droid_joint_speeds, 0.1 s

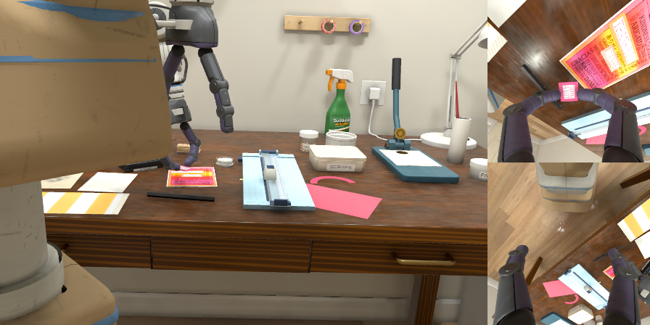R joints 107 -13 -91 94 -84 15 108, 283 20 215, 0 0 -100, 0 100 0, 126, tips 0 -74 146, 0 74 147. L joints 76 35 -92 77 -68 -2 -35, 446 246 43, 4 -20 -98, 97 24 -1, 22, tips 0 20 130, 0 -19 131. Torso joints 504. Camera -125 -477 336, 69 66 -29, 70 -72 3

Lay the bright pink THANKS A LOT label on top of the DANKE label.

[0.00, 0.00, 0.00, 0.00, 0.00, 0.00, 0.00, 0.00, 0.000, 0.000, 0.000, 0.000, 0.000, 0.000, -0.10, -0.02, 0.16, -0.36, 0.06, -0.14, 0.69, 0.94, 0.000, 0.000, 0.000, 0.000, 0.000, 0.000, 0.000]
